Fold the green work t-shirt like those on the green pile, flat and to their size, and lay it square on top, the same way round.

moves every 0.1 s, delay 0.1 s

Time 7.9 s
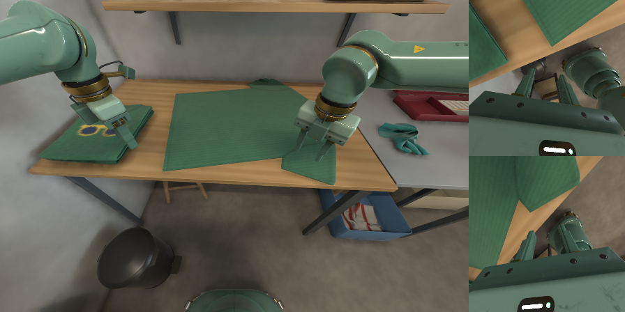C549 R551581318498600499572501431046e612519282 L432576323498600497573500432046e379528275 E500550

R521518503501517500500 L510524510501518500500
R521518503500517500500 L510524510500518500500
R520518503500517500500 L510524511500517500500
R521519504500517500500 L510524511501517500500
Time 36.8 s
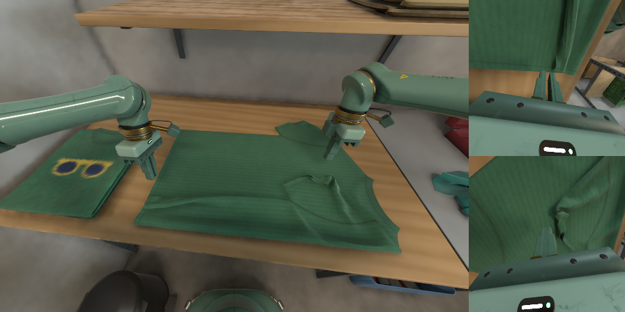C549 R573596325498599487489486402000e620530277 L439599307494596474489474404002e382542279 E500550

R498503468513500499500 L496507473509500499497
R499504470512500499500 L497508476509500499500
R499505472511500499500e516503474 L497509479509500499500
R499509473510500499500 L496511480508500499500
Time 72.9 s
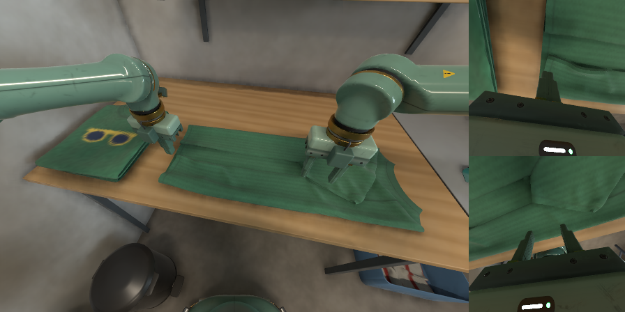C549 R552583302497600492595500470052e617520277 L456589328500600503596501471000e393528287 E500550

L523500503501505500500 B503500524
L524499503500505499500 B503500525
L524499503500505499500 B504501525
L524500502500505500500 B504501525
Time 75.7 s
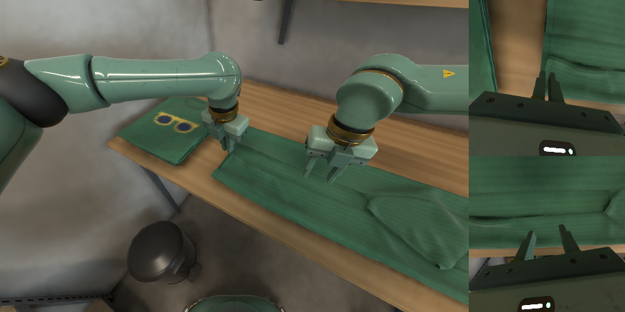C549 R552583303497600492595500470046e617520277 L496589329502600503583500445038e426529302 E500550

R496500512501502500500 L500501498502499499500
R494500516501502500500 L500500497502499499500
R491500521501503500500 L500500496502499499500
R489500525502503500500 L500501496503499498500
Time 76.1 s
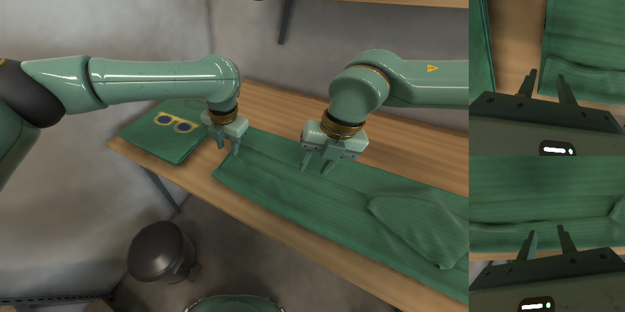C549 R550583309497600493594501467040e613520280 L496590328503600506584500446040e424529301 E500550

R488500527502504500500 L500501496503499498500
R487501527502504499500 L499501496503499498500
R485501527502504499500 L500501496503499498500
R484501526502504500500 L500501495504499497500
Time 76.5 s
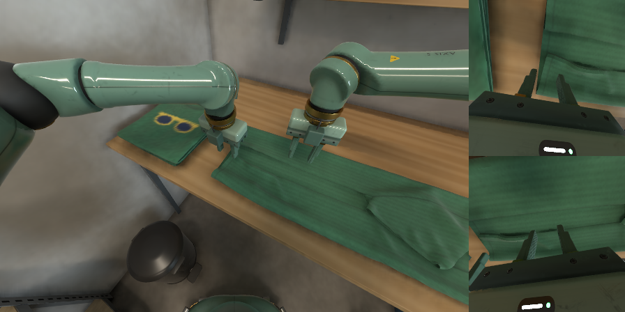C549 R544584321498600495592500461040e605520287 L496591327506599510585500447040e422530301 E500550

R483502526502504500500 L500501495504499498500
R483502525502504500500 L500501495503499498500
R482502525502503500500 L500501496503499498500
R481502524503503500500 L499501496503499498500
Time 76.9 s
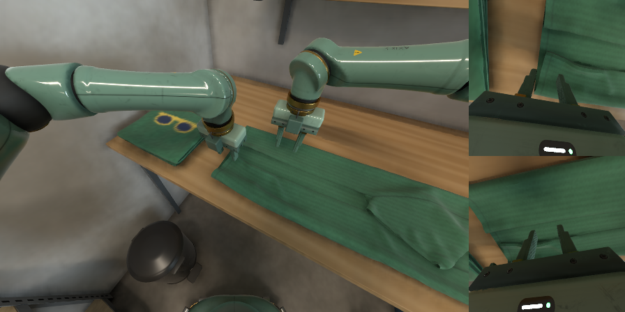C549 R537585332497600497590501456040e595521293 L496591325509598516586500448040e419530300 E500550

R479503523502503500500 L499501496503498498500
R478503523 L500501495503498498500
R477504523501501500500 L500501495503499498500
R476505523501501500500 L500500496504499497500
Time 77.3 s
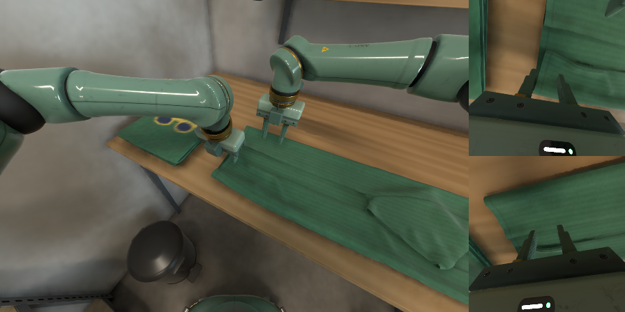C549 R528586342497600498589502454040e583523298 L496592324512597520587500450040e417531300 E500550

R475506522501501500500 L500500496504499497500
R475506521501502500500 L499500496503499498500
R477506518 L499501496502499499500
R481504515 L500501497502499499500
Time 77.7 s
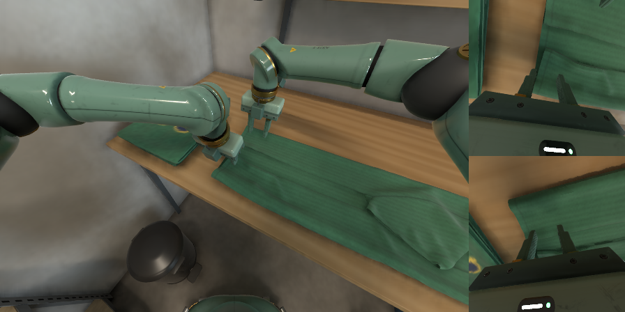C549 R518589350498600499588501452040e569526302 L496592322514596525588499452040e415531299 E500550

R486503510
R490502507 L500500498501500499500
hold
R498500501
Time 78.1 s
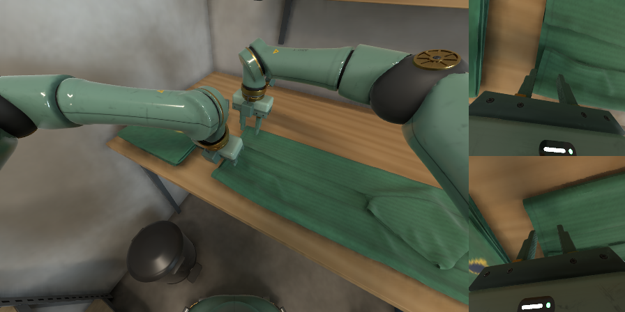C549 R513590354498600499588502452040e562528303 L496593322515595526588499452040e414532299 E500550

hold
hold
R500501500 L501501500
R500504500 L502504500
R501508501 L502508500501499500500
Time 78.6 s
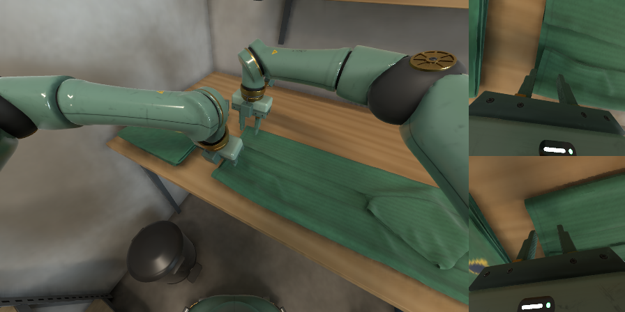C549 R513591354497600499588502452040e562528303 L496593322515595526588499452040e415532299 E500550

R501511502 L502510500
R501512502 L502511500
R500511501 L502510500501500501500
R500510500 L502509500
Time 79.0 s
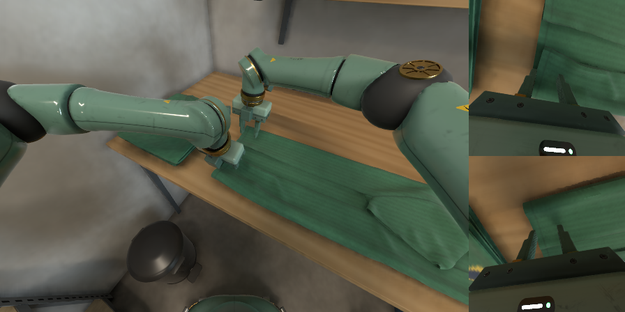C549 R513596355498600499588502452040e561531303 L497598322515595527588500453040e416535300 E500550

R500508500 L501508500
R500507500 L500508500
R500507500501500500500 L499507499
R500506499 L500506499
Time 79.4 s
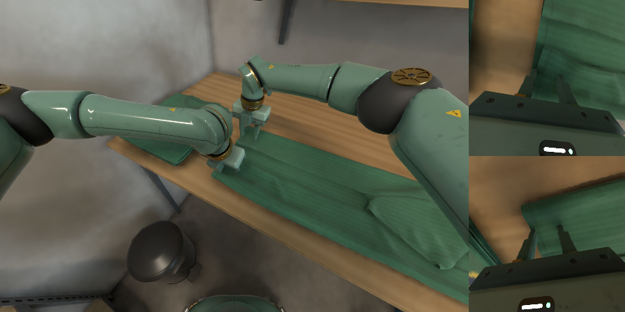C549 R513600355498600500588502452040e561534303 L497602322514595528588501453040e417538300 E500550

R500505499 L500505499
R500503499 L500504500
R500503499 L500504500
hold
hold
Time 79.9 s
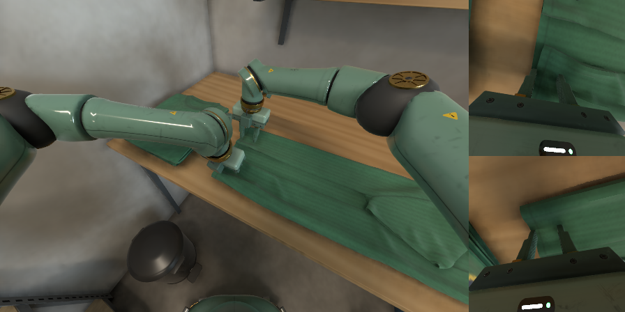C549 R513601355497600501588503452040e561534304 L497602323514595528588501453040e417538300 E500550

R500502500499500500497 L500504500500500500497
R500501500 L500503500500500500496
R500501499500500500497
L500503500499500500497
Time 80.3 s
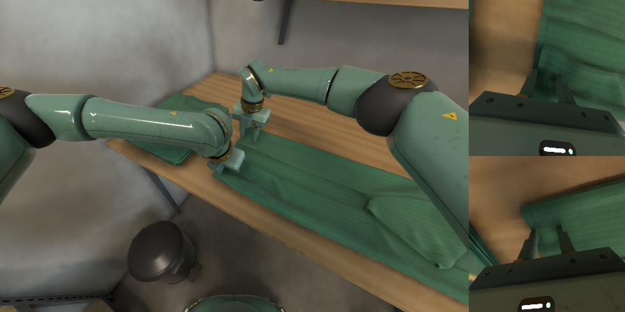C549 R513601355497600500588503452035e561534304 L497602323514595529588501453036e417538300 E500550

R500501500500500500497
L500503500500500500497
R500501500499500499497
L500503500500500500497
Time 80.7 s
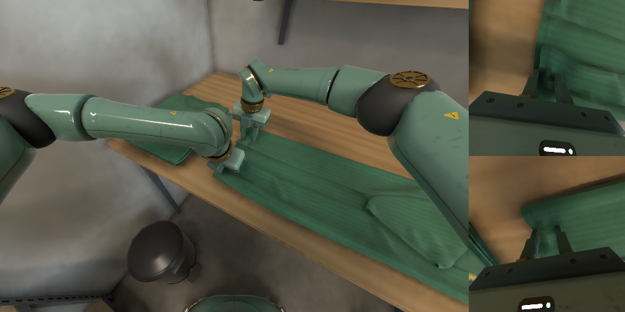C549 R513601355498600500588502452029e561534304 L497602323514595529588501453031e417538300 E500550

R500501500500500500497
L500503500499500500497
R500501499500500500497
L500503499500500500497
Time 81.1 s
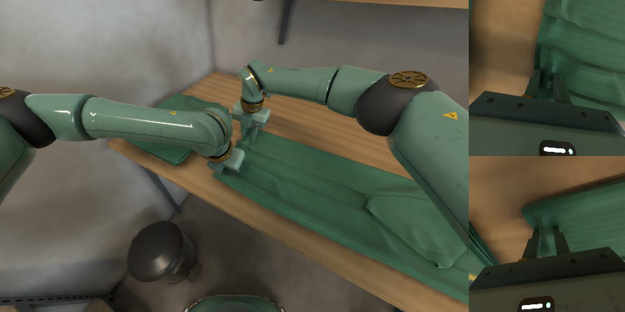C549 R513601355498600500588502452024e561534304 L497602323514595528588501453026e417538300 E500550

R500501500500500500497
L500503500500500500497
R500501500500500500497 L500503500499500500500
L500503500499500500497
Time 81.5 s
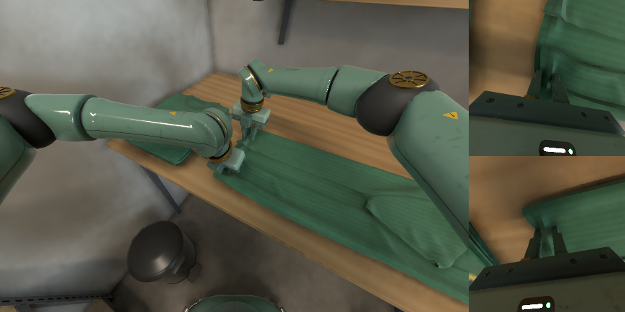C549 R513601355498600500588502452018e561534304 L497602323514595529588501453021e417538300 E500550

R500501500500501500497
L500503499500500500497
R500501499499500500497
L500503500499500500497
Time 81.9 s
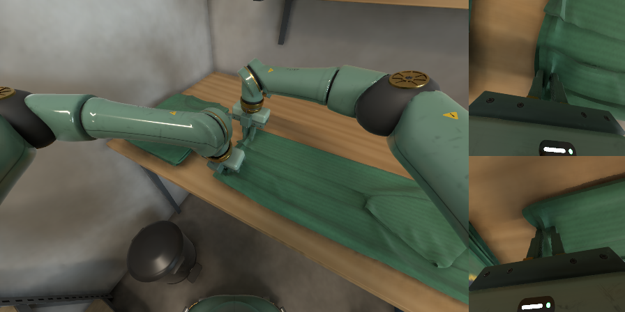C549 R513601355497600500587502451013e561534304 L497602323514595529588501453016e417538300 E500550

R500501500500500500497
L500503500500500500497
R500501500500500500497
L500503499500500500497
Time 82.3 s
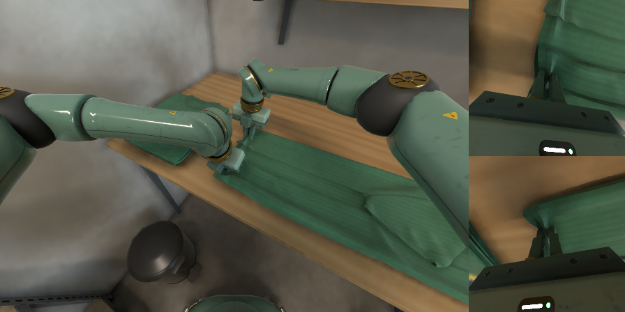C549 R513601355497600500587502451009e561534304 L497602323514595529588501453011e417538300 E500550

hold
hold
R500501500500500500497 L500503500499500500497
hold
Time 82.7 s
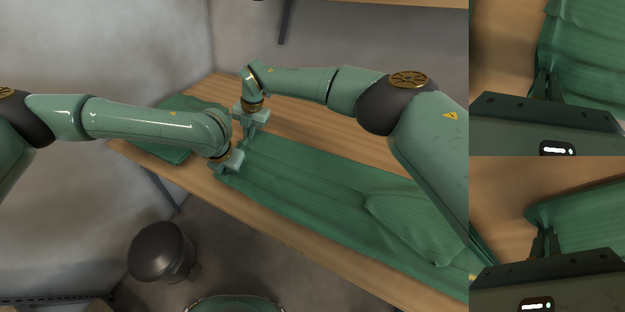C549 R513601355497600500587502452008e561534304 L497602323515595528588501453004e417538300 E500550

hold
hold
L500503500500500500497
hold
hold
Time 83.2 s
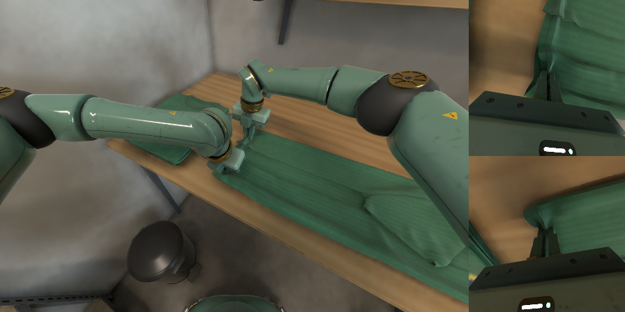C549 R513601355497600500587502452007e561534304 L497602323515595528588500453003e417538300 E500550

L499503500500500500504
hold
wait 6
R501499499 L500501500
R502496499500500499500 L501498499
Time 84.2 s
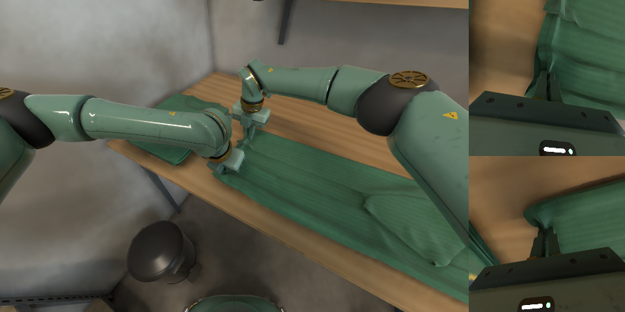C549 R513600355497600500587502452007e561534304 L497602323515595529588500453004e416538300 E500550

R503493498501500499497 L502494499
R503490497502500499500 L503490498501500500500
R503488497 L503488498
R504487498502500499500 L503488497501500499500
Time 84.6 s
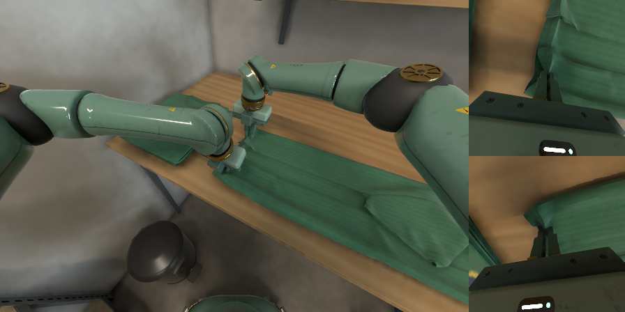C549 R514597354499600502587502452006e563531303 L498599322515594529588501453004e417536300 E500550

R503488498 L503488498501500499500
R503489498501500499500 L503488498
R503490498 L502490498501500500500
R503493498501500499500 L502493498
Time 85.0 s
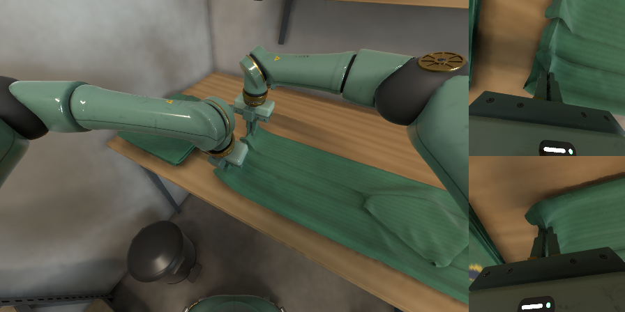C549 R516592354500600504588502452006e565528303 L499594321516594530588501453004e417533300 E500550

R501496499 L501496499
hold
hold
hold
hold
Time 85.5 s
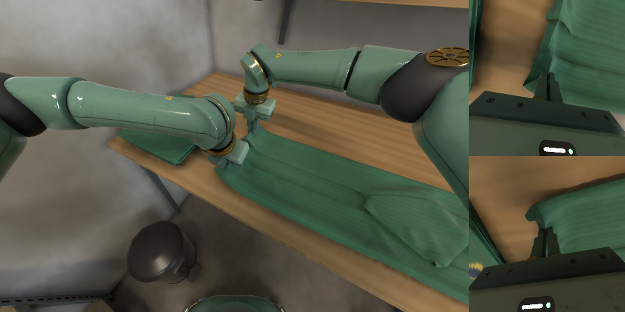C549 R516591354500600504588502452006e566527303 L499593321516594531588501453004e418532300 E500550

hold
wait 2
R500499499501500500504
hold
hold
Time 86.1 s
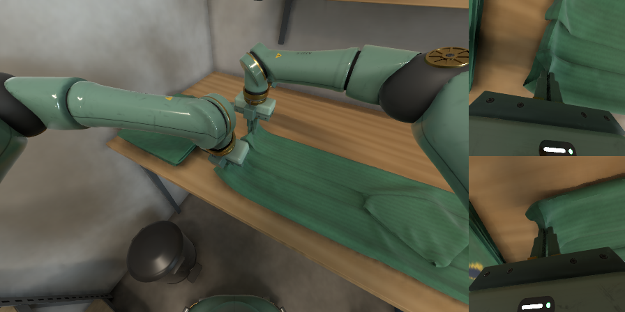C549 R516591353500600505588502452006e566527302 L499593321516594531588501453004e418532300 E500550

hold
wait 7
R499501500499500501500 L499501500499500500500
R498503501498500501500 L499504500497500501500
R498506501497500502500 L498506500495500503500
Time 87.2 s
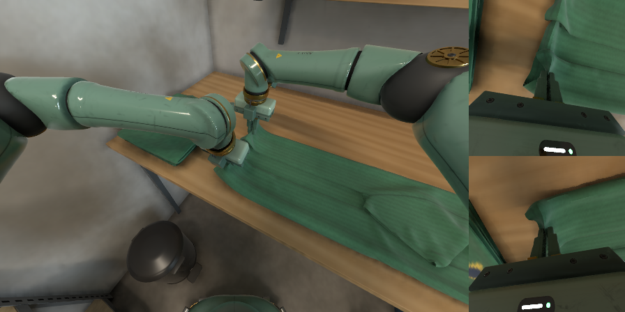C549 R516592354500600504588502452006e566527303 L499594321516594530588500453004e417532300 E500550

R497508501496500502500 L498508500494500504500
R497509501496500502500 L497508500494500503500
R497509501496500502500 L497509500493500503500
R497508501496500502500 L496508500493500504500
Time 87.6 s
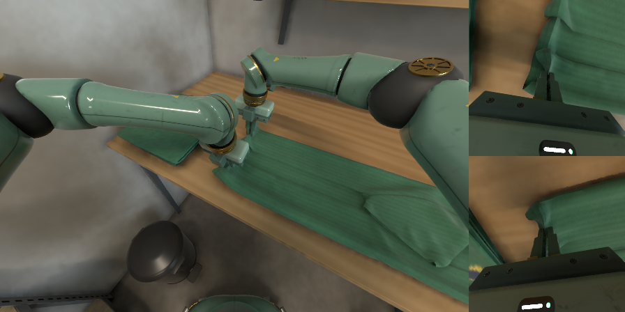C549 R514595354497600498588502452006e562531303 L498597321511597521588500453004e420534300 E500550

R497508501496500502500 L497508500493500504500
R497507501497500502500 L498507500495500503500
R498506500498501502500 L498505500496500502500
hold
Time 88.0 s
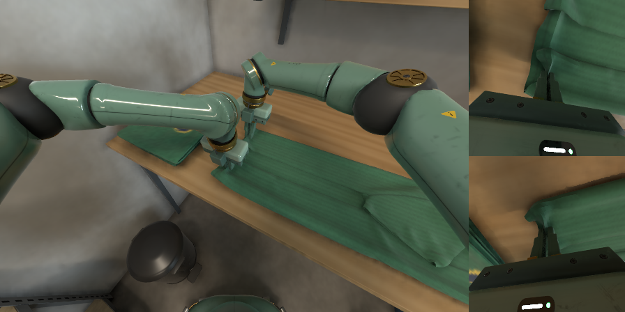C549 R513599355494600493587502452006e559534303 L497600322507599513588500453004e422535301 E500550

hold
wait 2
L500500500
hold
L500500500500500500526
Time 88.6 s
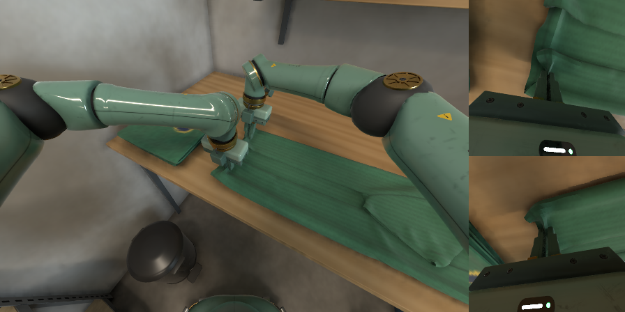C549 R513599355493600493587502451006e559535303 L497601322506599511588500453004e422535301 E500550

L501500499
L503500497499500501500
L505500496
L505499496499500501500
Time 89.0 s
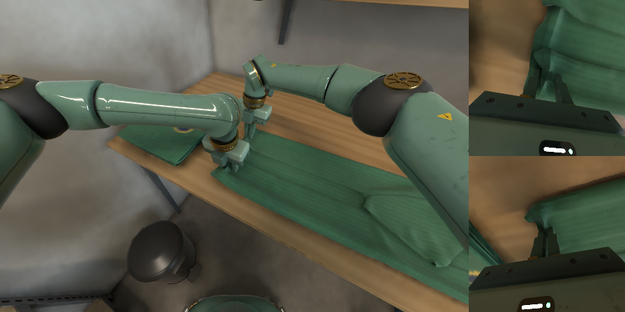C549 R513599355493600493587502451006e559535303 L498601321505599510588500453030e423534302 E500550

L504499497499500501500
L503499498499500501500
L502501498
L501502499499500500500
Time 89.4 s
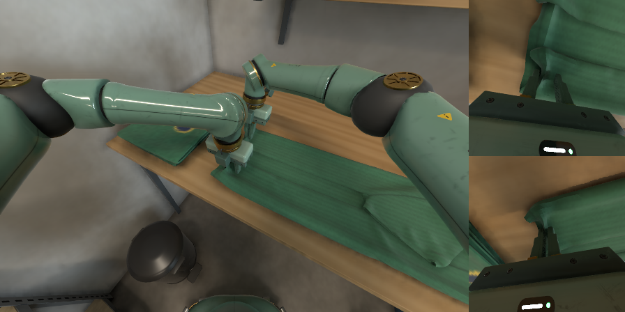C549 R513599355493600493587502451006e559535303 L499601320504600509588501453030e425534302 E500550

L500504500
L500504500
L500504499
L500503499
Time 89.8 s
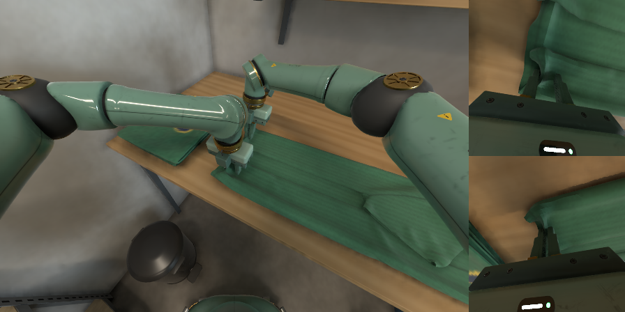C549 R513599355493600493587502451006e559535303 L499603320504600508588500453030e426535302 E500550

hold
hold
L500503500500500500497
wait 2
L500502499500500500508
L500502499500500500497
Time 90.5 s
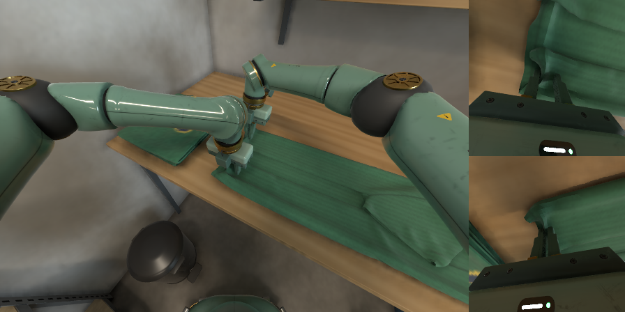C549 R513599355493600493587502451006e559535304 L499603320504600508588500453027e425535302 E500550

hold
hold
L500503500500500500497
hold
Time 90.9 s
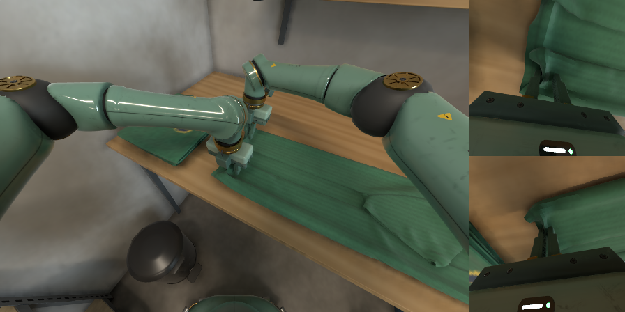C549 R513599355493600493587502451006e559535304 L499603320505600508588500453022e425535302 E500550

L499502500500500501497
hold
L499503500500500500497
hold
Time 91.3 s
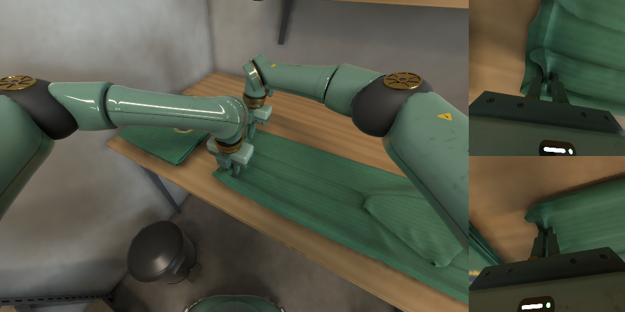C549 R513599355493600493587502451006e559535304 L499603320504600508588500453017e425535302 E500550

L499502500501500500497
hold
L499503500500500501497
hold
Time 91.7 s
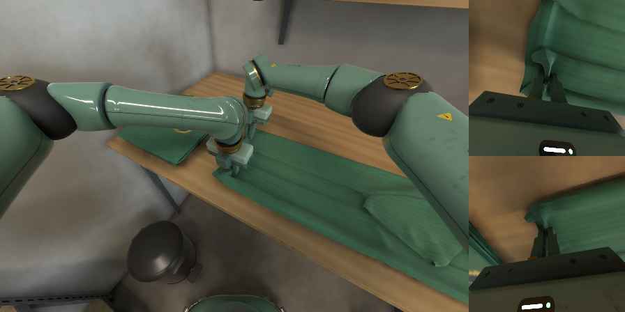C549 R513599355493600493587502451006e559535304 L499603320504600508588500453012e425535302 E500550

L499502500500500500497
hold
L499503500500500500497
hold
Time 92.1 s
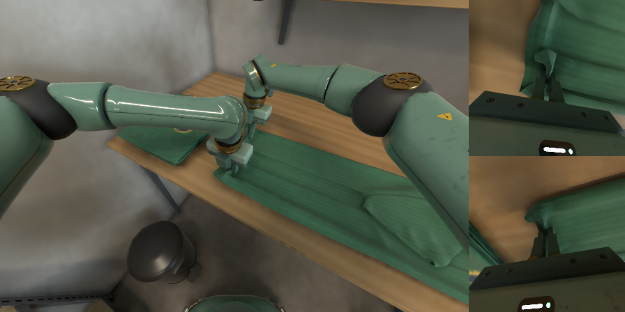C549 R513599355493600493587502451006e559535303 L499603320505600508588500453005e425535302 E500550

hold
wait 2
L500502500500500501496
L499502500500500501497
hold
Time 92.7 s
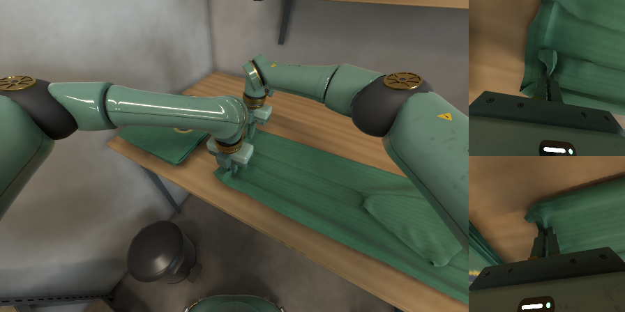C549 R513599355493600493587502451006e559535303 L499603320504600508588500453004e426535302 E500550

L499503500501500500508
hold
L499502500500500500508
hold
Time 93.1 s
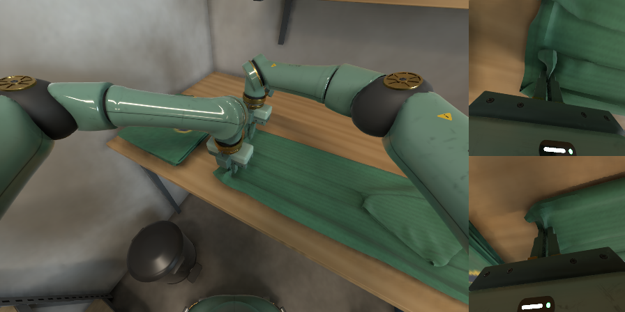C549 R513599355493600493587502451006e559535304 L499603320504600508588500453005e425535302 E500550

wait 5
L500503500500500500506
hold
L499502500500500501506
hold
hold
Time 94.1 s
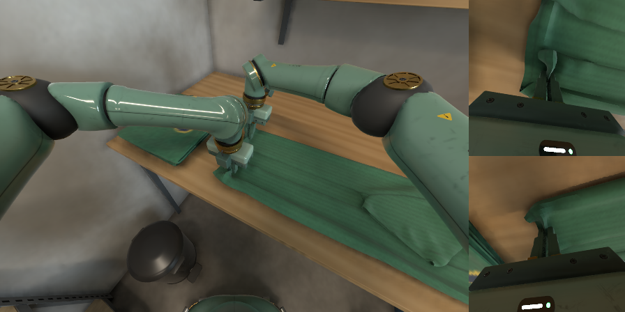C549 R513599355493600493587502451006e559535303 L499603320504600508588500453005e426535302 E500550

R500498499 L500500499501500500500
R501495499501500499500 L501496499502500499500
R503492498502500499500 L502492499503500499500
R504489497502500499500 L503488498503500498500
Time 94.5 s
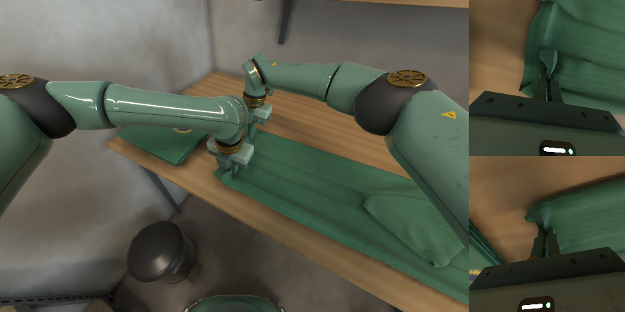C549 R514597355494600494587502451006e561533303 L500601320505599510588500453004e425534302 E500550

R504488497502500498500 L504485497503500498500
R504488498502500498500 L504485497503500498500
R504488498502500498500 L504485497503500499500
R504488497503500499500 L504486497503500499500
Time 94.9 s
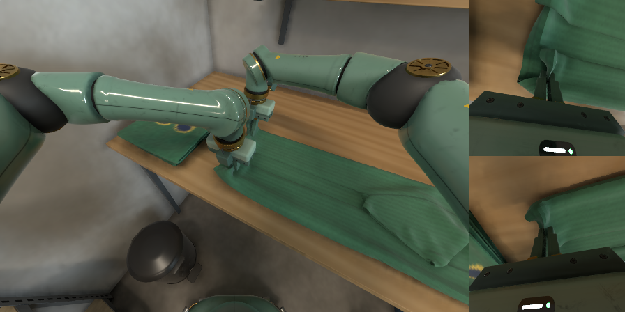C549 R516593354497600497587502451006e564529303 L502595319508599515588500453004e425530301 E500550

R503489497 L503488498503500499500
R502492498501500499500 L502491498502500499500
hold
hold
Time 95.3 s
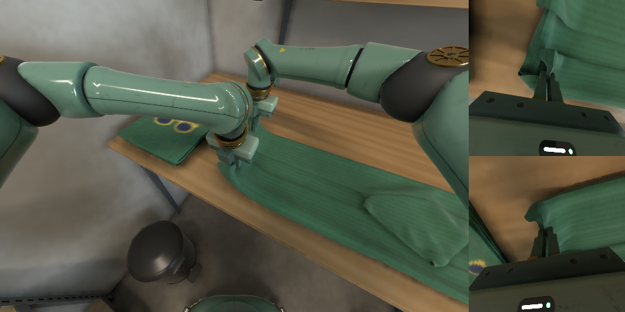C549 R516589353498600499587502451006e565526302 L502592318509598517588500453004e425528301 E500550

hold
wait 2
R500499499501500500500
hold
hold
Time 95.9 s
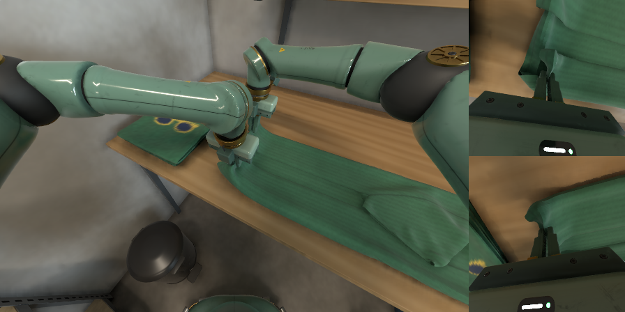C549 R516589353498600500587502451005e566526302 L502592318509598517588500453004e425528301 E500550

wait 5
R500500500
R499502500499500500500 L499502500
R498504500499500501500 L498504501499500501500
R497508501498500501500 L496508502498500501500
